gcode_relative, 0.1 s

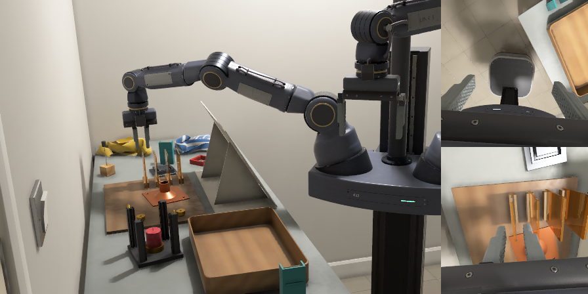R 105 -821 155, -1 0 -100, -61 79 0, 24. L 446 2 354, 0 0 -100, 0 -100 0, 110. Base. Camera 1642 215 700, -86 -41 -30, -42 91 -6

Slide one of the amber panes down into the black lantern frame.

T1 G91 G1 X0.2 Y0.2 Z-4.5
